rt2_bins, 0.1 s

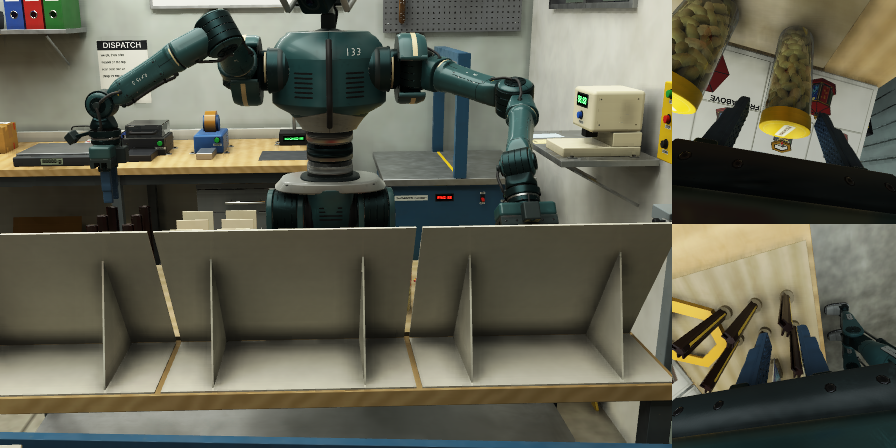R 357 -503 200, 1 0 -100, -100 1 -1, 32. L 678 379 129, 57 3 -82, -4 100 0, 76. Base. Camera 2002 -12 597, -96 1 -28, 2 100 -1

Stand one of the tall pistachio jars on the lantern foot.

0 128 128 128 128 128 128 182 128 128 128 128 128 128 172 128 128 128
